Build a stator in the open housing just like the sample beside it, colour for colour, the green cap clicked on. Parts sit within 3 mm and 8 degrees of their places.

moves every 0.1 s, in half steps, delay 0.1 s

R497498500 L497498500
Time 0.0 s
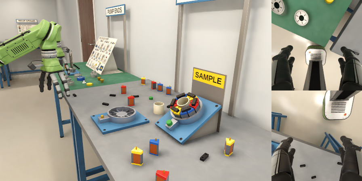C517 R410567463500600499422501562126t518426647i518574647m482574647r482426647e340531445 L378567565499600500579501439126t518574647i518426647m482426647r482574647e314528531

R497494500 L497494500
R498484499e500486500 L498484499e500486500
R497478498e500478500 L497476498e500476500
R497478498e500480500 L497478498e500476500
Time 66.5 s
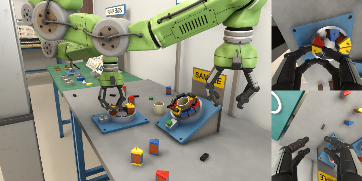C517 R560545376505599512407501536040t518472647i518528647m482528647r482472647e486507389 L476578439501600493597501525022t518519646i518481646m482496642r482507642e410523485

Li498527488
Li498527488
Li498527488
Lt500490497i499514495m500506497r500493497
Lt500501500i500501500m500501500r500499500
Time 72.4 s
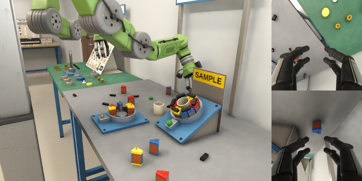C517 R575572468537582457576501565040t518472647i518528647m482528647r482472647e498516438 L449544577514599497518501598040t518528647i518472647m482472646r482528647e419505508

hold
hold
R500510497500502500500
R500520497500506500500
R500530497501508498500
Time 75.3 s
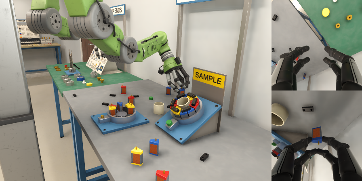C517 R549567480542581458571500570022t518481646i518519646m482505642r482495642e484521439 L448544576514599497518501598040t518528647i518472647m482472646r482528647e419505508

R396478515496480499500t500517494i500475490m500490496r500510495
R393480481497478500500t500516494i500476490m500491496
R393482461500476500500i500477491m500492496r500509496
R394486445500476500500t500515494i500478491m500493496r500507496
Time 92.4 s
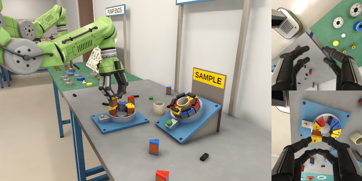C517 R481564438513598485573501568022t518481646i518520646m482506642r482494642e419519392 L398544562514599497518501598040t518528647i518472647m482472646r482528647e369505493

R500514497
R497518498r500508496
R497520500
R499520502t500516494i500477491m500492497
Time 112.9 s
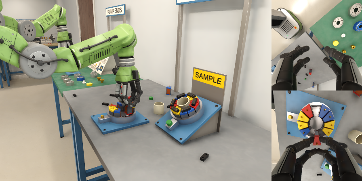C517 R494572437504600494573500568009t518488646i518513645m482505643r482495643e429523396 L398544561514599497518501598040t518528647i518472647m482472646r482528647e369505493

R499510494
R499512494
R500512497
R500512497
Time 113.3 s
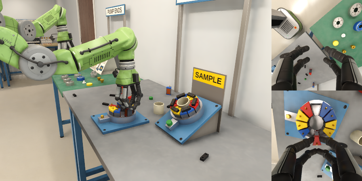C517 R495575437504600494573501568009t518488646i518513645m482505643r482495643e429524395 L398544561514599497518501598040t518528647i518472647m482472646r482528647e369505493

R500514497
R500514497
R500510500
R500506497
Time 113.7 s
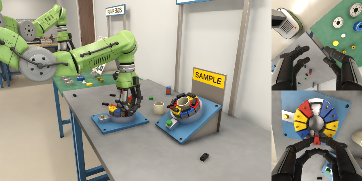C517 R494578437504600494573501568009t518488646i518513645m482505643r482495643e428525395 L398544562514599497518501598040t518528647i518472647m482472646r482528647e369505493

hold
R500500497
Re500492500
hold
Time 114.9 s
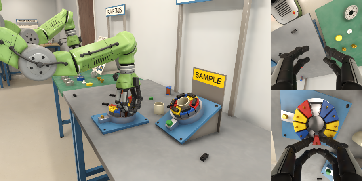C517 R495578437504600494573501568015t518484646i518516646m482507643r482492643e428524395 L421551555523597504481501598040t518528647i518472647m482472646r482528647e372517489

R509460487500498500500t500497500i500503500m500506501r500494501 L595528467507438480500
R523452467498484499500t500493500i500507501m500512502r500489502 L589524468508438481500
R534454445497468498500t500492500i500509501m500514502r500486502 L588522466510438483500
R540456430496452495500m500513502 L587524464512436484500
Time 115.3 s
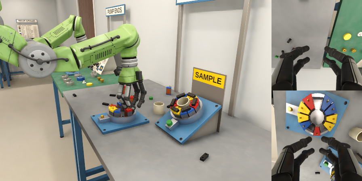C517 R499569431506600494565501576030t518477646i518523646m482519645r482481645e429521394 L441557550529593521441500580040t518528647i518472647m482472646r482528647e374526483

R543458422495442494500t500496500r500492501 L588526462513436485500
R537462421496436492500r500496501 L594526461515436486500
R530464423496436492500m500502500 L598530459516438487500
R525466427496436492500t500499500 L603530462517442490500
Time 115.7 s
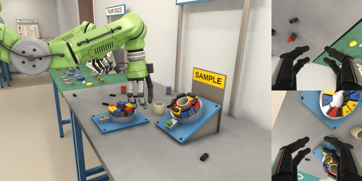C517 R506562417513599496532500595039t518473646i518528647m482527646r482473647e429518390 L458562544524589540414501551040t518528647i518472647m482472646r482528647e378529480

R523466430497434493500r500499500 L604526468517446493500
R523464433498434496500 L595524474513456495500
R522462435500434497500e510470485 L579524478510470497500
R515462434498434499500 L552522485507482497500
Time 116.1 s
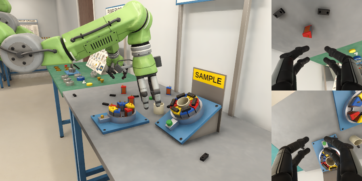C517 R512554401517598504479500598040t518472646i518528647m482528646r482472647e428514385 L480569538509583555401500515040t518528647i518472647m482472646r482528647e400525480

R508462430498434499500 L527518492
R504466425499436502500e524478480 L508512496501498498500
R501470420499436502500e529482479
R496474416496434502500e529482476
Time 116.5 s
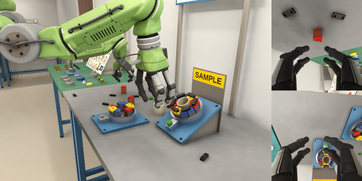C517 R514547386513599511438500578040t518472646i518528647m482528646r482472647e432509381 L484571537507582557401501511040t518528647i518472647m482472646r482528647e404524480

R490478414496436502500e525480476
R483484417495442504500e516482477
R477490422496452502500e509486480
R476494437496466502500e504494483
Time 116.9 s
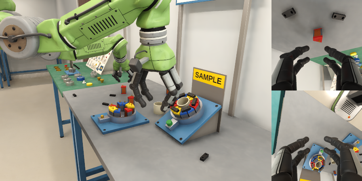C517 R512544370507599513413500550040t518472646i518528647m482528646r482472647e435506377 L484571537507582557401501512040t518528647i518472647m482472646r482528647e404524480

R479494453497476500500e501498488
R487496476e502500494
R493496493497496500500
hold
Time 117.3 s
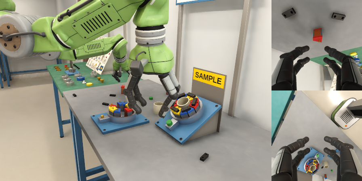C517 R509543362505599512407500537040t518472646i518528647m482528646r482472647e435505374 L484571537508582557401501512040t518528647i518472647m482472646r482528647e404524480

hold
hold
hold
R496498502 L496498502
L495498504
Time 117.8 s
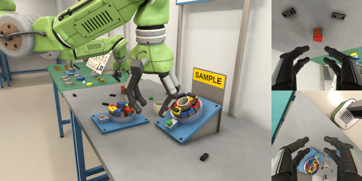C517 R509543362505599512407500537040t518472646i518528647m482528646r482472647e435505374 L484571537507582557401501512040t518528647i518472647m482472646r482528647e404524480

L495498504
R496498502
hold
hold
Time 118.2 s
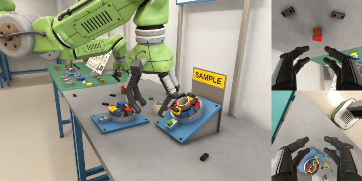C517 R509543362505599512407500537040t518472646i518528647m482528646r482472647e435505374 L484571538507582557401501512040t518528647i518472647m482472646r482528647e404524480

L495508494
L493520490500498500500
L494530491
L498530496
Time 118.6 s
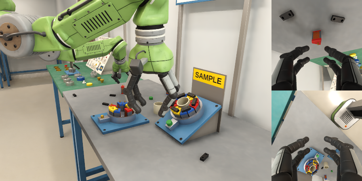C517 R508543362505599512407500537040t518472646i518528647m482528646r482472647e435505374 L483575536507582557401501511040t518528647i518472647m482472646r482528647e404525480

L498528499
L498520499
L496512499
hold
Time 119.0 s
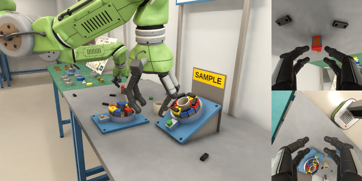C517 R509543362505599512407500537040t518472646i518528647m482528646r482472647e435505374 L483580536507582557401501511040t518528647i518472647m482472646r482528647e404525480

hold
hold
Lt500494500i500506500m500505500r500494500
Lt500489500i500511500m500511500r500488500
Lt500496500i500503500m500503500r500497500
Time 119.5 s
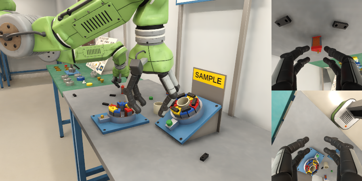C517 R509543362505599512407500537040t518472646i518528647m482528646r482472647e435505374 L483580536507582557401501511030t518523647i518476647m482476647r482523647e403525480

Lt500491497i500514496m500514496r500486495
Lt500482492i500528487m500527488r500473487
Lt500471486i500541477m500539478r500460477
Lt500470484i500541475m500531480
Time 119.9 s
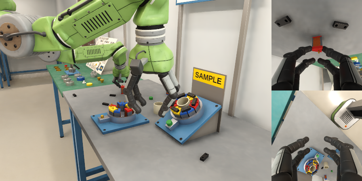C517 R509543362505599512407500537040t518472646i518528647m482528646r482472647e435505374 L483580536507582557401501511022t518519646i518481645m482494641r482505640e403525480

Lt500469484i500541476m500526484r500474484
L497490498t500471486i500540478m500525486r500477487
L496476495t500473487i500539479m500523487r500478488
L496462485498504499500t500474487i500538480m500522487r500479488
L496452468498508499500t500476488i500536481m500520488r500480488
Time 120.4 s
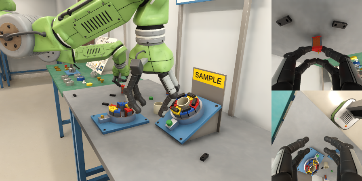C517 R509543362505599512407500537040t518472646i518528647m482528646r482472647e435505374 L483577535507582557401501511021t519518645i518481646m482494641r482504641e402525479

L494446442500512500500t500477490i500534483m500518490r500482490
L493448417502518501500t500478490i500533484m500517490r500483491
L493454399500522500500t500478491i500532485m500517491r500484491
L492460394500526500500t500479491i500531486m500516492r500485492
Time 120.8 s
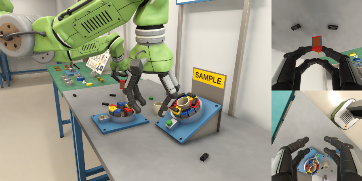C517 R508543362505599512407500537040t518472646i518528647m482528646r482472647e435505374 L482567521514582556402501522022t519518646i518481646m482494642r482505641e397527473

L493464392500530500500i500530486m500515492
L494466391499532502500t500480492i500529487r500486493
L494470391499534502500t500481492m500513493r500487494
L492476394500534500500i500528488r500488494
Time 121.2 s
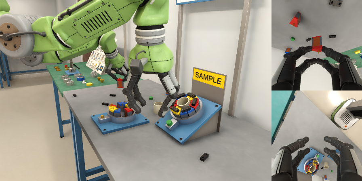C517 R508543362505599512407500537040t518472646i518528647m482528646r482472647e435505374 L482559498526582552409501542022t519518646i518481646m482494642r482505641e390528467

L489482394500532500500t500482493i500527489m500512494r500489494e473496479
L490484390499532502500i500526489m500511494
L493488389499530502500t500483493m500511495r500490495
L495492393500526500500i500525490m500510495
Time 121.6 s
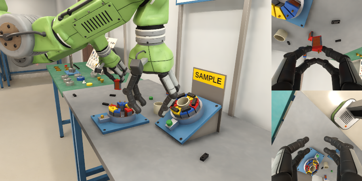C517 R508543362505599512407500537040t518472646i518528647m482528646r482472647e435505374 L481556475536582545422501562022t519519646i518481646m482494642r482505642e385527463

L497502407498520499500t500483493i500524490r500491495
L496518426498514499500t500484493m500509495
L495528452499510502500i500523491r500492496
L493532478499506502500
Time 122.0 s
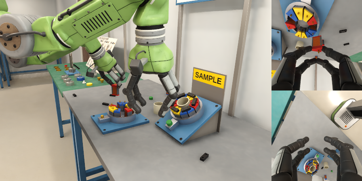C517 R509543362505599512407500537040t518472646i518528647m482528646r482472647e435505374 L481557457542582540431501572022t519519646i518481646m482494642r482505642e385528459

L495524494
Lt499483493i500525489m500510495r500491495
hold
hold
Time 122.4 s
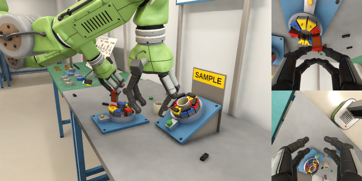C517 R509543362505599512407500537040t518472646i518528647m482528646r482472647e435505374 L481562455542582539432501573022t518518646i518480646m482494642r482505641e384529459

hold
L500500500
L501502498500498500500
L500508500
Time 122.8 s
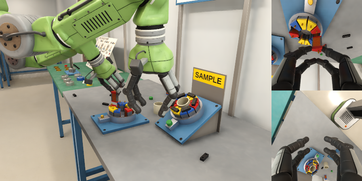C517 R509543362505599512407500537040t518472646i518528647m482528646r482472647e435505374 L481562455542582539431501573022t518518646i518480646m482494642r482505641e384529459

L497514500
L497520500
L496522499
L496522499
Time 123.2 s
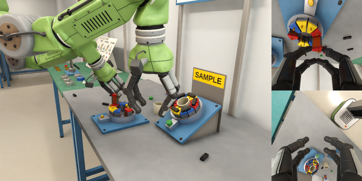C517 R509543362505599512407500537040t518472646i518528647m482528646r482472647e435505374 L481566455542582539431501572022t518518646i518480646m482494642r482505641e384530459

L496522499
L497520500
L496518502
L495514504
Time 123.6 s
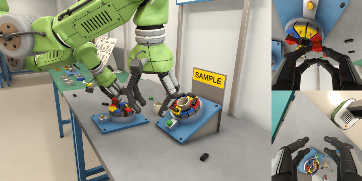C517 R509543362505599512407500537040t518472646i518528647m482528646r482472647e435505374 L481571455542582539431501573022t518518646i518480646m482494642r482505641e383531460

L493510503
L494510501
L494512501
L497512500
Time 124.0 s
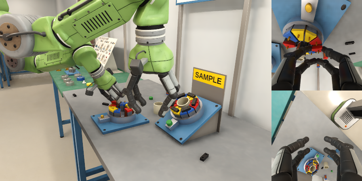C517 R509543362505599512407500537040t518472646i518528647m482528646r482472647e435505374 L481573455542582539431501572022t518518646i518480646m482494642r482505641e383531460

L497514500
L497512500
L497508500
L496504499
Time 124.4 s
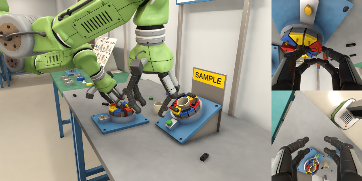C517 R509543362505599512407500537040t518472646i518528647m482528646r482472647e435505374 L481576455542582539431501572022t518518646i518481646m482494642r482505641e383532460

hold
L497504500500500500500
hold
Lt501487495i499519493m500508496r500492497
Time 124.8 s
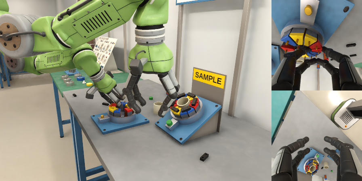C517 R508543362505599512407500537040t518472646i518528647m482528646r482472647e435505374 L481576455542582539431501572022t518519646i518481646m482494642r482505642e383532460

Lt500495499i500507498m500503499r500497499
Lt500501500i500499500m500499500r500501500
Lt500501500i500499500m500499500r500501500
Lt500501500i500498500m500498500r500502500
Lt500502500i500498500m500498500r500502500
Lt500506500i500495500m500492501r500508501
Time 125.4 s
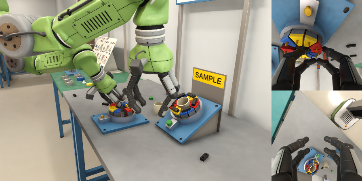C517 R509543362505599512407500537040t518472646i518528647m482528646r482472647e435505374 L481577455542582539431501572027t518521647i518478646m482491642r482507642e383532460

Lt500507500i500494500m500487503r500514503
Lt500504500i500497500m500486503r500515504
Lm500490503r500512503
L497496500t501499500m500494502
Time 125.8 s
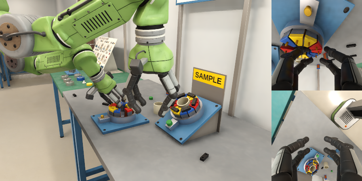C517 R508543362505599512407500537040t518472646i518528647m482528646r482472647e435505374 L481577455542582539431501572038t518527647i518473646m482479645r482521645e383532460

L496480502m500496501r500504501
L495460507500498500500t500501500i500499500m500496500r500504500
L492444519500484500500r500503500
L487440535500468500500t500501500r500502500
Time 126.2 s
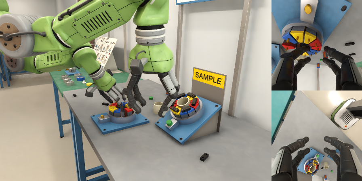C517 R509543362505599512407500537040t518472646i518528647m482528646r482472647e435505374 L480571456542582539430501572038t518527647i518473646m482473646r482527646e383531460

L483452554500452500500i500499500
L479466568500442500500
L473476569500436500500
L468482563502436501500
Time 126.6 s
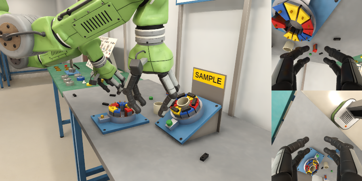C517 R509543362505599512407500537040t518472646i518528647m482528646r482472647e435505374 L476562468526582551410502544040t519528647i518472646m482472646r482528646e389527460

L463484559502436501500
L458484559502434501500
L456488559502434501500
L452492561500436500500e519466518
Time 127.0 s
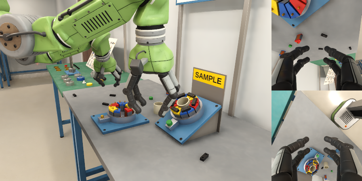C517 R509543362505599512407500537040t518472646i518528647m482528646r482472647e435505374 L468559480501582557400501499040t519528647i518472646m482472646r482528646e394523462

L447498565500438500500e508460523
L443504567502442501500e501460526
L444512561502452501500e493470524
L450518550502464501500e488482521
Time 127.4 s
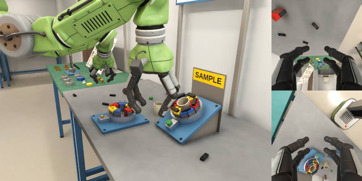C517 R509543362505599512407500537040t518472646i518528647m482528646r482472647e435505374 L457559494477582552409501458040t519528647i518472646m482472646r482528646e393516467

L463522535500478500500e488494514
L477520523500490500500
L489512512500496500500
hold
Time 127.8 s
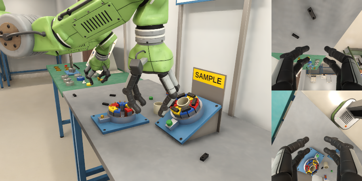C517 R508543362505599512407500537040t518472646i518528647m482528646r482472647e435505374 L450564500470582548416501446040t519528647i518472646m482472646r482528646e391516469

L497500500
hold
hold
B506494500
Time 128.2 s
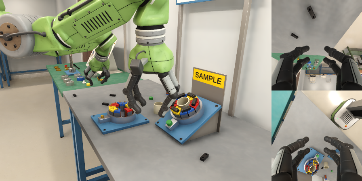C517 R509543362505599512407500537040t518472646i518528647m482528646r482472647e435505374 L450564500469582548416501445040t519528647i518472646m482472646r482528646e391516469

B516485500
B527474500
B536466500
B542460501
